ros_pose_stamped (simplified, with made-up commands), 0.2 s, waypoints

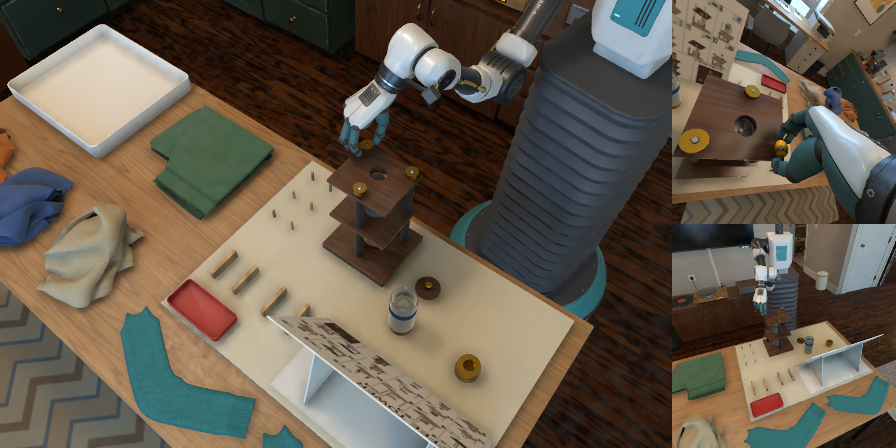R 603 -211 289, 0 0 -100, 97 -25 0, 31, tips 14 23 124, 24 69 125, 6 69 125, -10 40 62, -21 40 55. Base. Camera 1181 375 1199, -36 -44 -83, -74 67 -3
pose: {position: {x: 0.6031, y: -0.2111, z: 0.2890}, orientation: {x: 0.792, y: 0.611, z: 0.000, w: 0.000}}
gripper: {position: 0.0308}
thumb: {thumb_x: 0.0142, thumb_y: 0.0234, thumb_z: 0.1239}
index: {index_x: 0.0242, index_y: 0.0693, index_z: 0.1250}
middle: {middle_x: 0.0064, middle_y: 0.0692, middle_z: 0.1247}
ring: {ring_x: -0.0096, ring_y: 0.0400, ring_z: 0.0617}
little: {little_x: -0.0213, little_y: 0.0398, little_z: 0.0551}
base: {forward: 0.0000, left: 0.0000, turn_left: 0.000}

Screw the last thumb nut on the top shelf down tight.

pose: {position: {x: 0.6037, y: -0.2106, z: 0.2890}, orientation: {x: 0.625, y: 0.781, z: 0.000, w: 0.001}}
gripper: {position: 0.0304}
thumb: {thumb_x: 0.0150, thumb_y: 0.0234, thumb_z: 0.1239}
index: {index_x: 0.0242, index_y: 0.0694, index_z: 0.1250}
middle: {middle_x: 0.0065, middle_y: 0.0685, middle_z: 0.1247}
ring: {ring_x: -0.0097, ring_y: 0.0398, ring_z: 0.0640}
little: {little_x: -0.0215, little_y: 0.0397, little_z: 0.0573}
base: {forward: 0.0000, left: 0.0001, turn_left: 0.000}
